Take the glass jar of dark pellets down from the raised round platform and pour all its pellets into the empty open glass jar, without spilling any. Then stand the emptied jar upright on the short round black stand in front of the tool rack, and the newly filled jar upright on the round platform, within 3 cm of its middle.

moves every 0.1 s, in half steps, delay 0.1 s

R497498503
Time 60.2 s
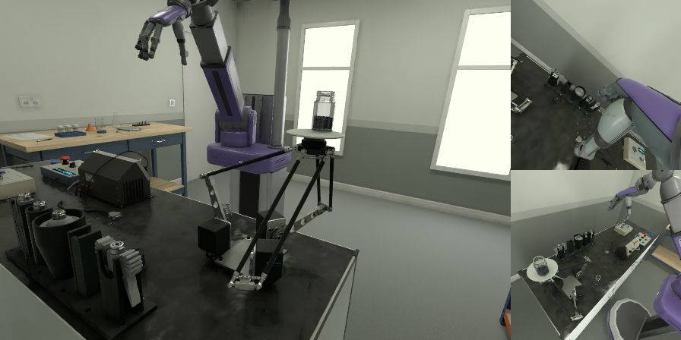C516 R444481441500600500447500415093t515490622i521603619m504605623r487605619l472601598e460448485

hold
Ri501500500r500493502l500498501
Ri502500500m501500500r500464501l501481507
Rm502500500r501442485l504457503
Rm502500500r503438464l509439482
Ri501500500r504460461l509451468
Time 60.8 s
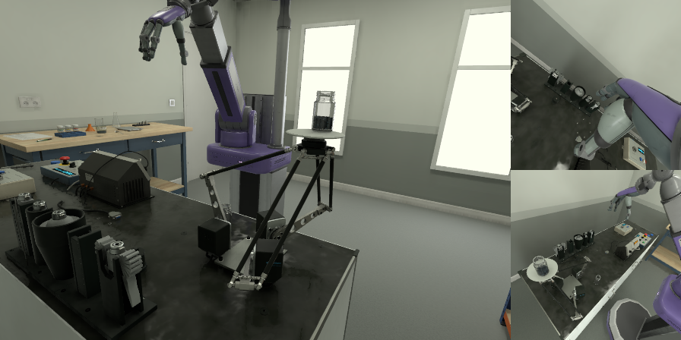C516 R444481441500600500447500415093t515490622i523603619m505605623r487572621l473583605e460448485

Rr503483471l507473470
Rr501497489l503492483
R500500503r500499495
R504502499499500499500t500504500i500497501m500496500r500499497l501499497
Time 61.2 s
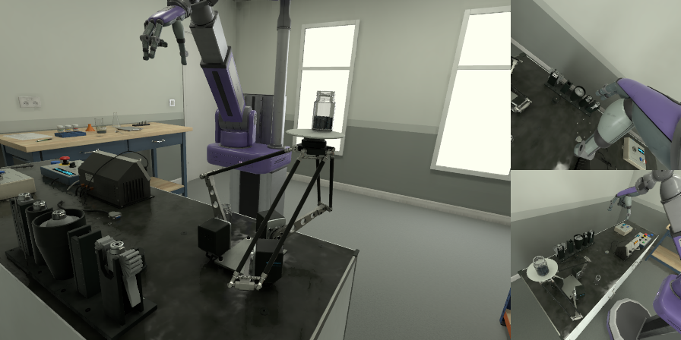C516 R444481441500600500447500415093t515490622i524603619m506605623r491532581l481533574e460448485

R511506492497500494500t500507500i500494502m500493500
R526514478493500487500t500510500i500491503m500490500
R543522461489500480500i500492502m500495500
R562530449483500471500i500497501m500495500
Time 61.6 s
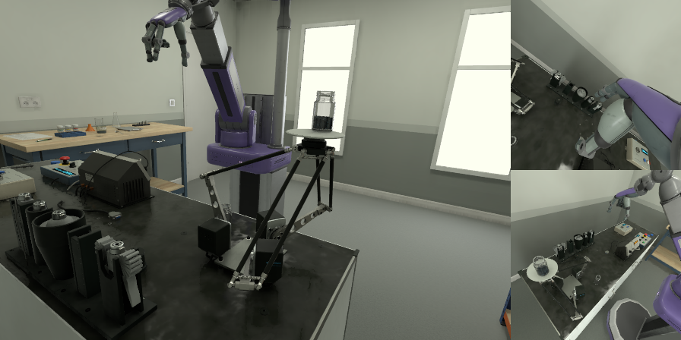C516 R448483438505600498447501415083t515498622i524596621m506597623r491531579l481532571e461450483

R574534439479500464500t500504500i500497501m500496500
R584536438477498461500t500511500i500495501m500493500r500500498l501500499
R591534436474498459500t500501500i500499500m500499500r500500499l501500500
R594530439472500457500t500502500i500499500m500498500
